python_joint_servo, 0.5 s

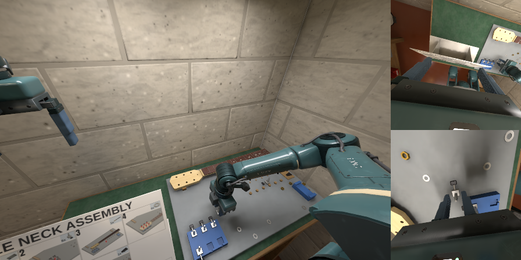R joints 73 58 -106 121 -115 68 -20, 337 -229 51, 0 1 -100, -100 2 0, 27. L joints 122 42 -91 98 117 -106 60, 414 184 448, 0 0 -100, 0 -100 0, 110. Torso joints 442. Base. Head -22 32. Camera 112 -33 608, 79 -32 -53, -37 -93 0
right.servo_j([1.267, 1.019, -1.857, 2.112, -2.012, 1.192, -0.349])
right.gripper.move(0.027)
left.servo_j([2.138, 0.736, -1.595, 1.718, 2.051, -1.853, 1.046])
left.gripper.move(0.110)
torso.move(0.442)
base.move(0.000, 0.000, 0.000)
head.move(-0.383, 0.560)

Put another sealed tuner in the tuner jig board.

right.servo_j([1.252, 0.993, -1.898, 2.070, -2.042, 1.144, -0.341])
left.servo_j([2.137, 0.736, -1.595, 1.719, 2.050, -1.852, 1.046])
